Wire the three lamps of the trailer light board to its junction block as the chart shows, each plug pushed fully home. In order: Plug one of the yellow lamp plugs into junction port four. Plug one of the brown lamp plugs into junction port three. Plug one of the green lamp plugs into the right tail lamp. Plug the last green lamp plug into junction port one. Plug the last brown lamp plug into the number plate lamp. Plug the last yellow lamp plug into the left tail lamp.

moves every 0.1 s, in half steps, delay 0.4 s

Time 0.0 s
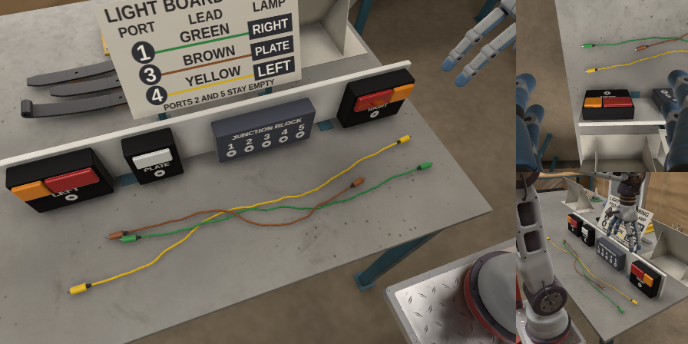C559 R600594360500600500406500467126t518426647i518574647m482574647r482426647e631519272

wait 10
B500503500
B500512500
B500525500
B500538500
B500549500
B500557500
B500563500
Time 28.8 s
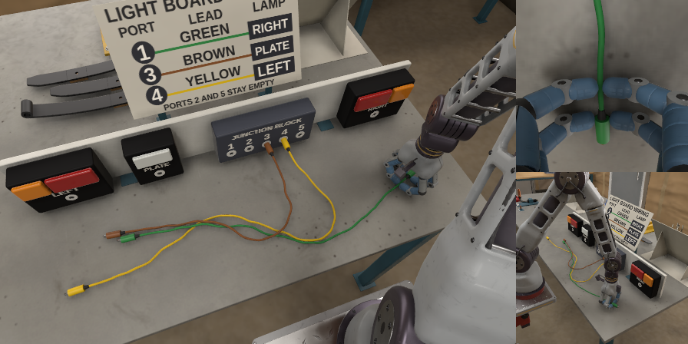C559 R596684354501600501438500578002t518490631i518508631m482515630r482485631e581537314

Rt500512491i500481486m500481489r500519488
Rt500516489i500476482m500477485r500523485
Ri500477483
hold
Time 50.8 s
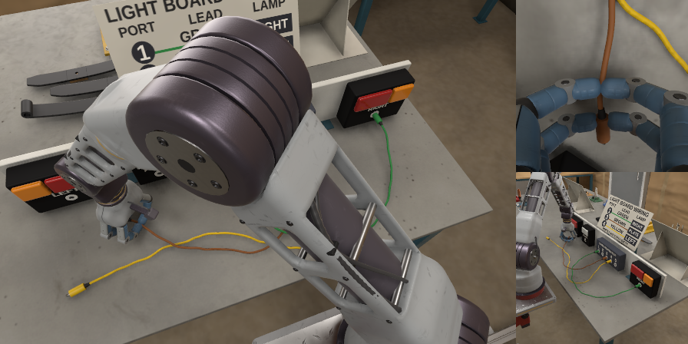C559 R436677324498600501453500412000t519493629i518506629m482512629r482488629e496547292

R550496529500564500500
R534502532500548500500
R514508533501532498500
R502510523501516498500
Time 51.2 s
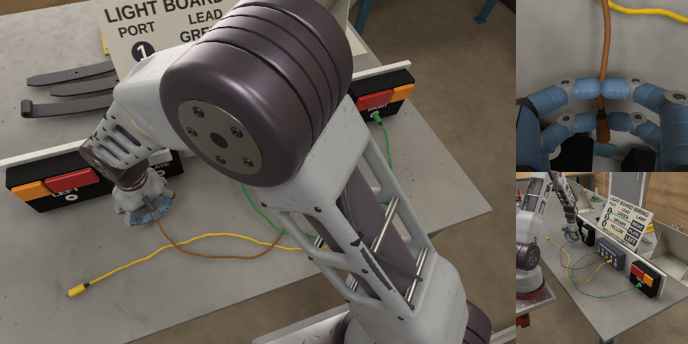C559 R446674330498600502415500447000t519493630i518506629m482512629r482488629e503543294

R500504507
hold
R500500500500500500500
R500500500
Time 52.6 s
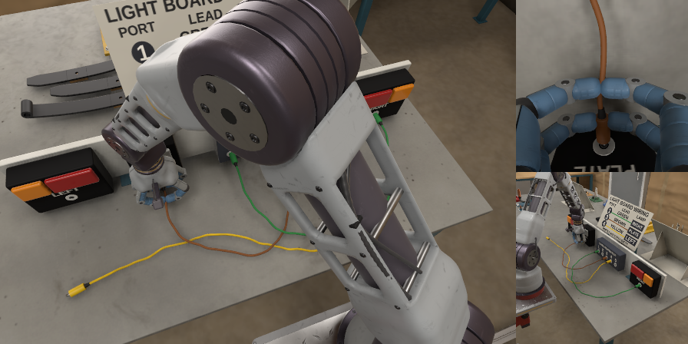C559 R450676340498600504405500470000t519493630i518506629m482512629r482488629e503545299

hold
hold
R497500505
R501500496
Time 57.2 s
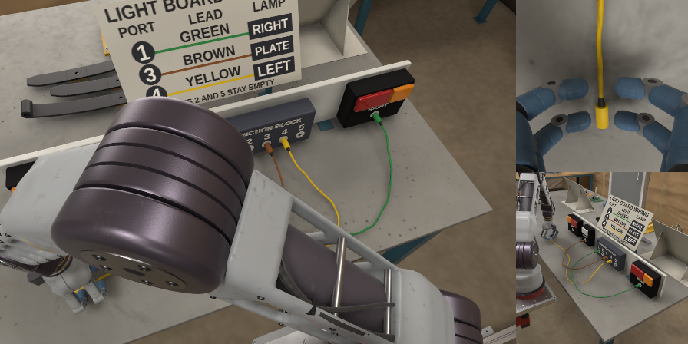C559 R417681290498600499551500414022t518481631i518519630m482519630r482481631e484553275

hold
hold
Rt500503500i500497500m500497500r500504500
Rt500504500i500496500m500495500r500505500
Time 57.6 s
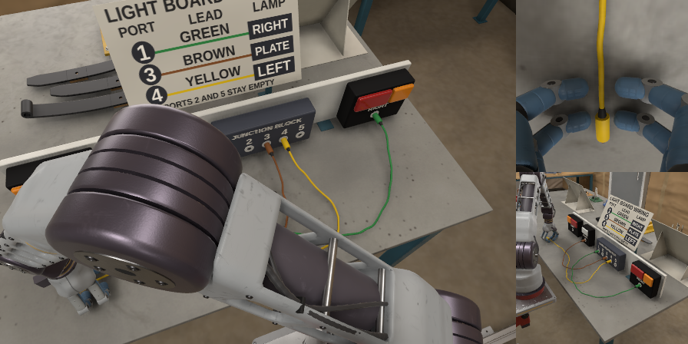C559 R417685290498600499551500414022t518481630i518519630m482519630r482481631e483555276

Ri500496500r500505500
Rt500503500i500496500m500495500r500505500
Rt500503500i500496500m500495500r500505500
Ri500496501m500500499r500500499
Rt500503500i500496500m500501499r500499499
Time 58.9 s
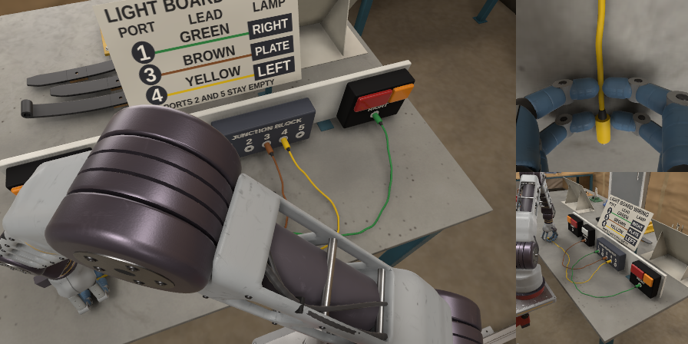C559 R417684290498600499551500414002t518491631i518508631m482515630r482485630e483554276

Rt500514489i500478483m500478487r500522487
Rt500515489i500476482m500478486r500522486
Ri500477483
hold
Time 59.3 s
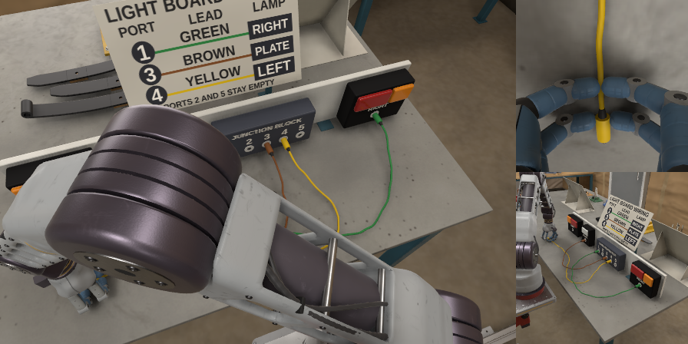C559 R417684290499600499551500414000t518491631i518507631m482513629r482487629e483554276

hold
hold
R498488506500508500500
R497476512500518500500
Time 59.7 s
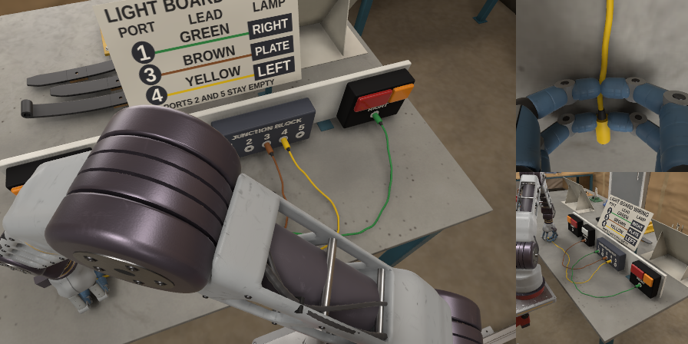C559 R417685290498600499551500414000t518492630i518506630m482512629r482488629e483555276

R493472522500536500500
R490476529501550498500
R489482534501562498500
R488484533500566500500t500515490
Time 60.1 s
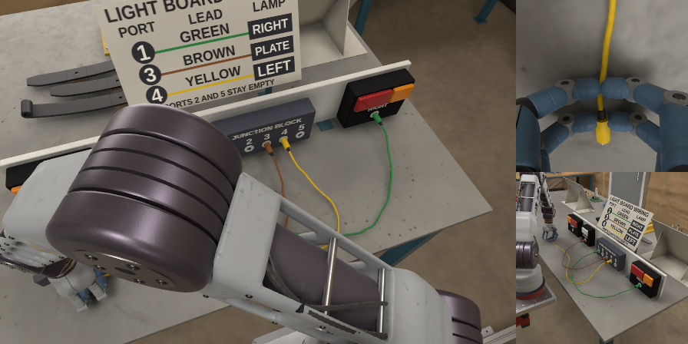C559 R417682292498600499546500411000t518492630i518506630m482512629r482488629e484554276

R488490533500570500500
R486490532500570500500
R484492530500570500500i500477483
R483490529500570500500
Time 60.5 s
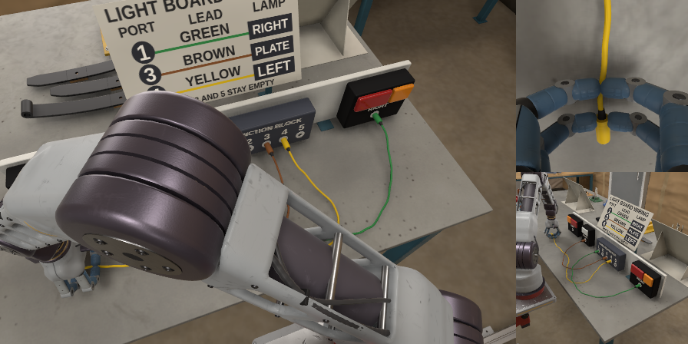C559 R415678298499600500507500400000t518492630i518506630m482512629r482488629e484553279

R483492529500570500500
R483492532500568500500r500522486
R481492535500568500500
R479492539500568500500
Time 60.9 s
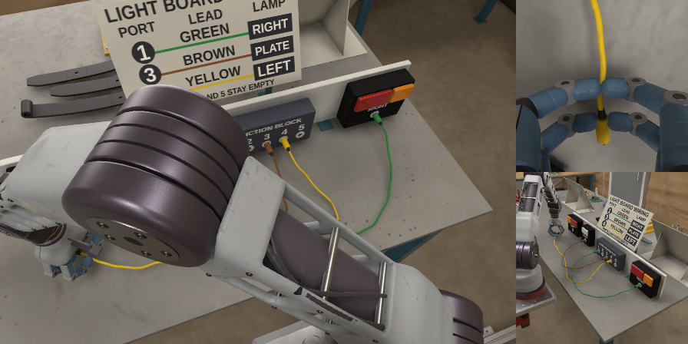C559 R411676304499600500458500409000t518493630i518507630m482512629r482488629e483555281

R479494539500564500500
R480498540500558500500
R484504538500544500500
R487508530502528501500
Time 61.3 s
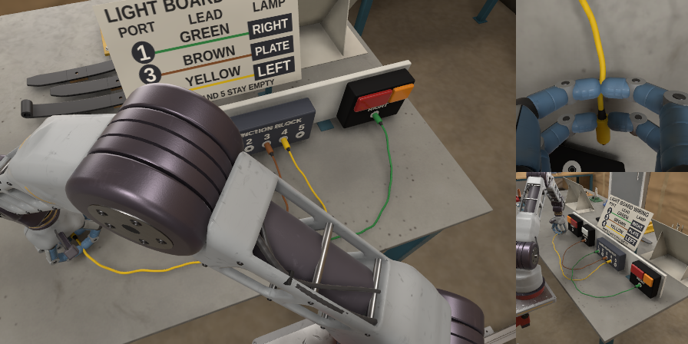C559 R407674312499600501417500444000t518493630i518507630m482512629r482488629e482559285

R493508517502514501500
hold
hold
R501500498500500500500
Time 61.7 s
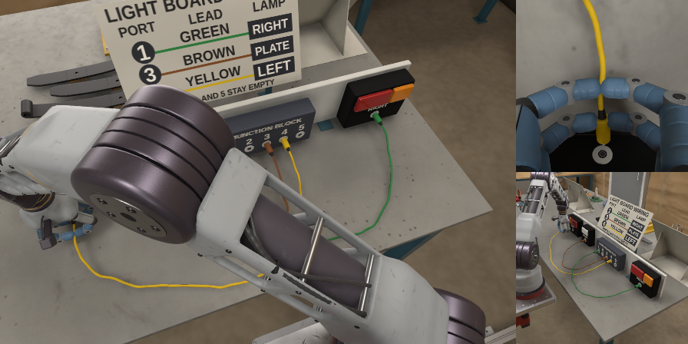C559 R404675319500600501405500468000t518493630i518507630m482512629r482488629e480563289

R500500500
R497502505502498501500
R494504513504498501500
R494504516503498499500
R495502514
R496500517
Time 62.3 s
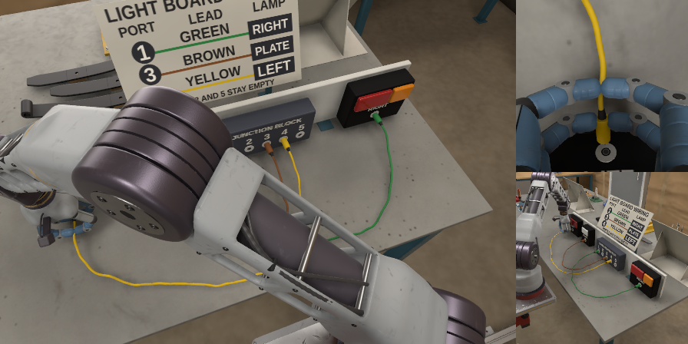C559 R404675320499600502405500470000t518493630i518507630m482512629r482488629e479564289

R492498519
R494498520
R493498522
R494498520
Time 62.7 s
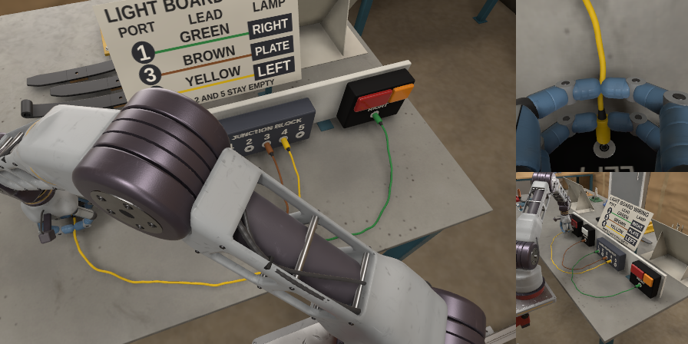C559 R403676323499600503405500469000t518493630i518507630m482512629r482488629e479565290

R494500516
hold
hold
R498502506
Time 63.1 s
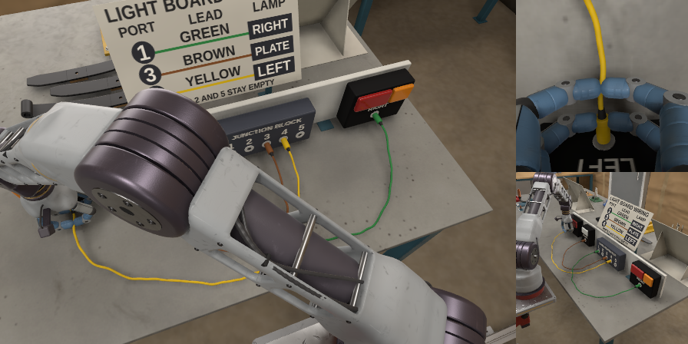C559 R402676325500600503405500469000t518493630i518507630m482512629r482488629e478567291

R501502498
R502502497
R502502497
hold
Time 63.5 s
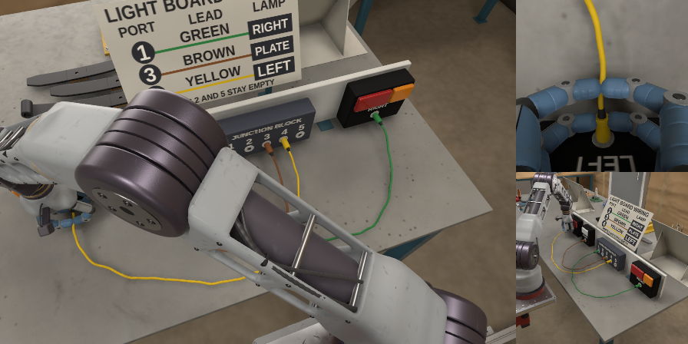C559 R402675325499600504405500469000t518493630i518507630m482512629r482488629e478566291

hold
Rt500512491i500479485m500481489r500519489
R500502500t500503496i500491493m500490495r500510495
Rt500492500i500507499m500502501r500498501
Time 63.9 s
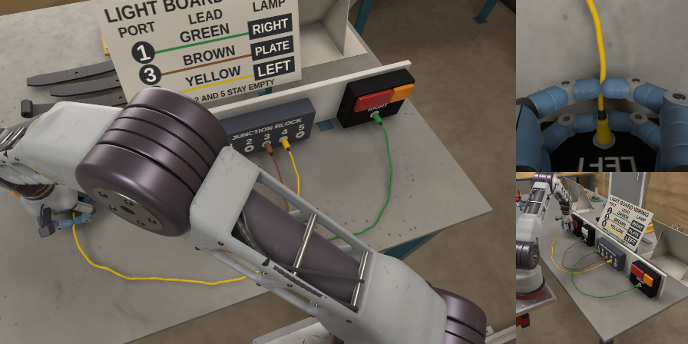C559 R402675325499600503405500469000t518493630i518507630m482512629r482488629e478566291

Rt500489501i500512501m500507502r500493502
Rt500489501i500514500m500508501r500493501
R500502500t500494501i500509501m500507501r500493501
Rt500498500i500503500m500503500r500497500
R501496498t500501500m500499500r500500501
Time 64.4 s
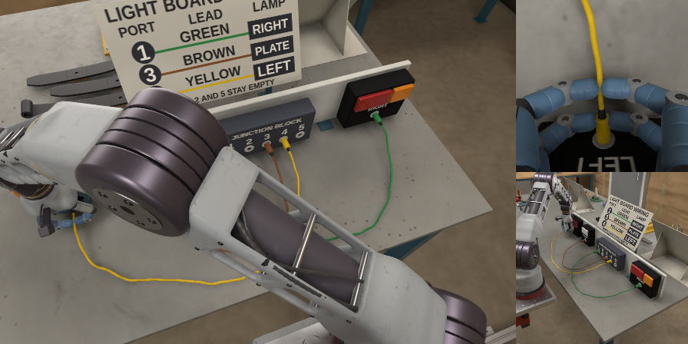C559 R402675325499600503405500469009t518486630i518511630m482514630r482486630e478566291

R504480493t500498500i500503500m500502500r500498500
R512458486t500494500i500506500m500506500r500494500
R527434475t500490501i500510500m500509500r500491499
R547420466t500491500i500509500m500509500r500491500
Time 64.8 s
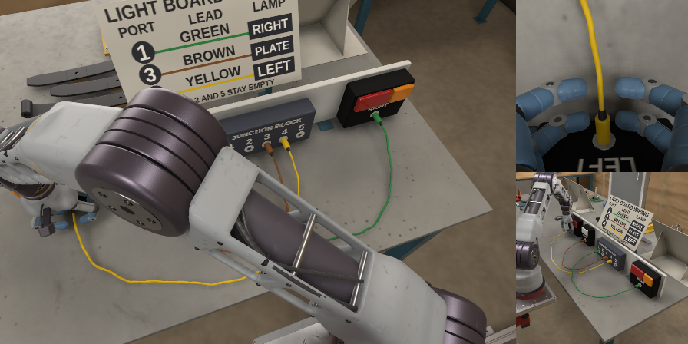C559 R402676325499600503405500469023t518480631i518519630m482520631r482480631e478566291

R566408463497498501500
R581406465496498499500
R592406468497498498500
R594408472
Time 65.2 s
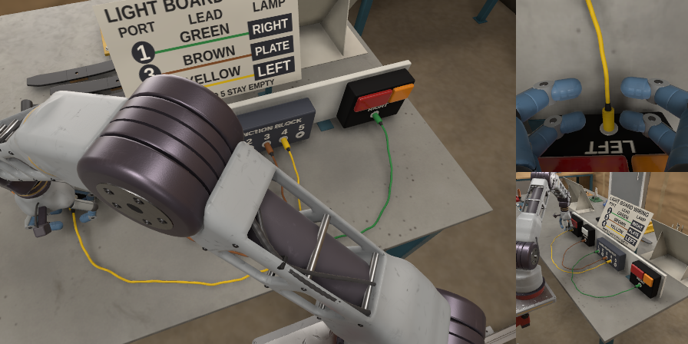C559 R407664320499600503405500469040t518472631i518528631m482528631r482472630e485556287

R588416477497500498500
R577426482
R559444487497498498500
R543460490
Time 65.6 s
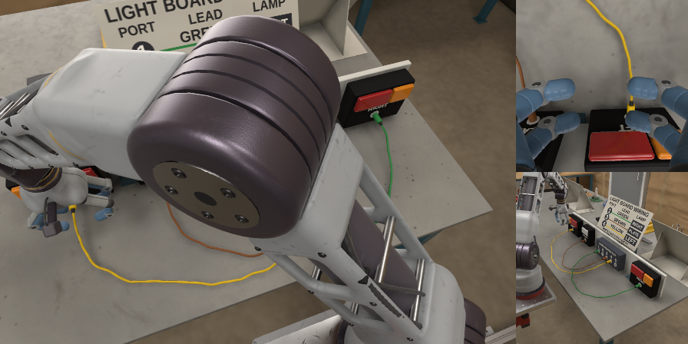C559 R425645313499600502405499468045t518469631i518531631m482531631r482470631e503538280

R522482496499500497500
hold
hold
R500500500
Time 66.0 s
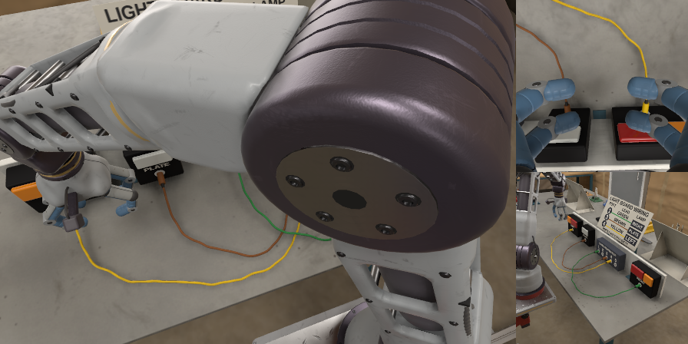C559 R438632310499600500406499467045t518469631i518531631m482531631r482470631e517530276

hold
hold
hold
hold
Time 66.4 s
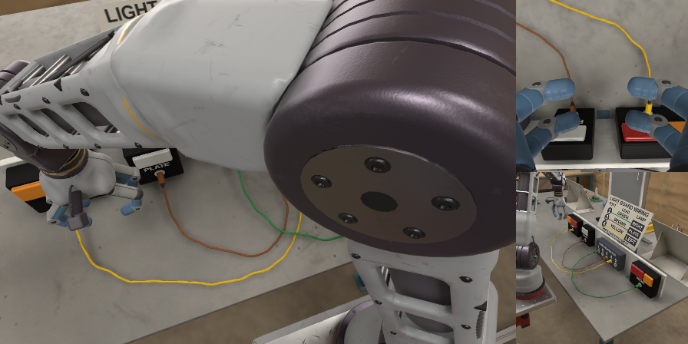C559 R439631310500600500406500467045t518469631i518531631m482531631r482470631e518529276

hold
hold
hold
hold
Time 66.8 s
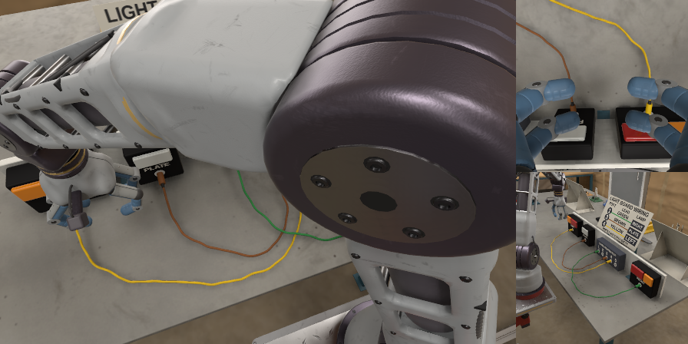C559 R439631310500600500406500467045t518469631i518531631m482531631r482470631e518529276

hold
hold
hold
hold
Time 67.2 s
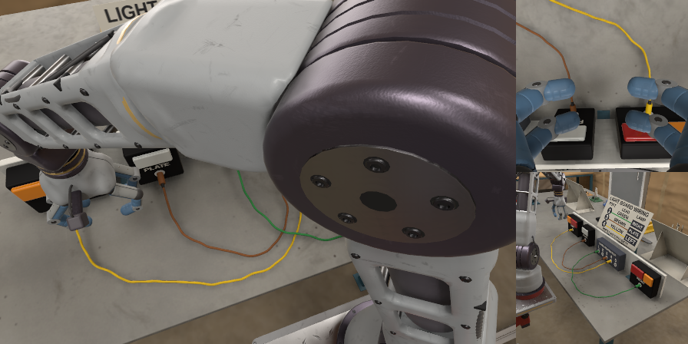C559 R439631310500600500406500467045t518469631i518531631m482531631r482470631e518529276

done
